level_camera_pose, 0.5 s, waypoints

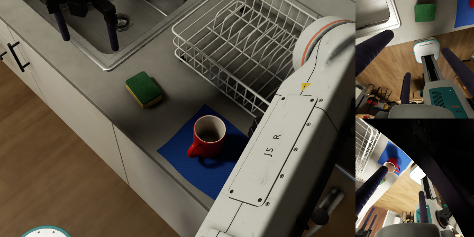R 190 616 293, 0 100 0, 72 0 -70, 116. L -180 699 625, 0 100 0, 72 0 -70, 116. Camera 1875, 1 87 49, 100 -1 0
R548654323500600500572500430116 L455675406500600500572500430116

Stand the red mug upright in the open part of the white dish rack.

L460677404505600499558496418064
